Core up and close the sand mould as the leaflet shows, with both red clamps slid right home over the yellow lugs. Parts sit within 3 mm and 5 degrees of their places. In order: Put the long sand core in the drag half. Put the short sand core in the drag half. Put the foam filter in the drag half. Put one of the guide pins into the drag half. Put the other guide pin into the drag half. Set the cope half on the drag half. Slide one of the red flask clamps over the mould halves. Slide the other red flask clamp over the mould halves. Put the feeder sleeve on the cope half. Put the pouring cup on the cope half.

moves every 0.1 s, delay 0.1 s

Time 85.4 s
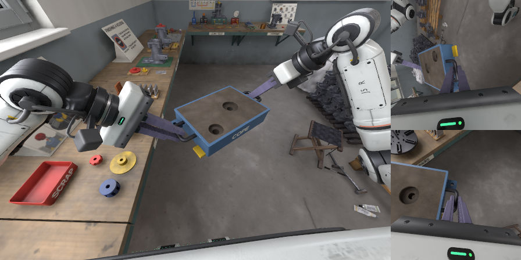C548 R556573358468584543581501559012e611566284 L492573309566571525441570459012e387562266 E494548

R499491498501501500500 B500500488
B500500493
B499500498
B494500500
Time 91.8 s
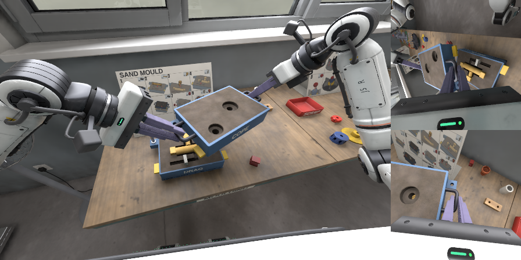C548 R555573358468585543581501559012e611566284 L491572309566571526441570459012e387562265 E494548

hold
hold
R500493496500501500500 L497494497500500500500
R497493492500503500500e504498498 L490494498500502500500
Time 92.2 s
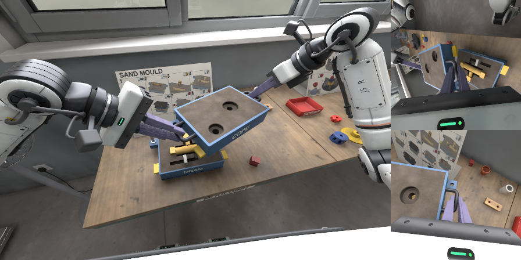C548 R555573358468585543581501559012e611566284 L491572309566571525441570459012e387562265 E494548

R492493488501506501500e508495496 L481495501501505499500
R483493480502510501500e507494497 L466496504502510499500
R475493473502514500500e505491501 L454496506502513499500
R470494469501516500500e502486507 L448496508501515499500
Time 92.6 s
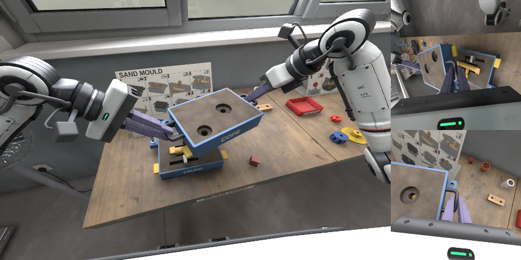C548 R550573352474585546587501549012e613564283 L481573311568571517436569466012e383561261 E494548

R469495468501516501500e498482512 L449497509501515498500
R472498471501514501500e493482515 L456500508502513498500
R477501475501512501500e490483515 L465502506501510499500
R486504483501508501500e497487508 L478504503501506500500
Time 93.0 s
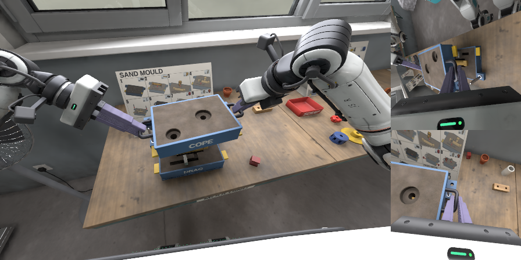C548 R537575339485584551596500528012e611558289 L460576315571570501431570482012e379560255 E494548

R494505491e503489501 L490505501501502499500
R500502495500501500500e506491499 L497503499
R501497497e504493500 L499498498
Re503495499
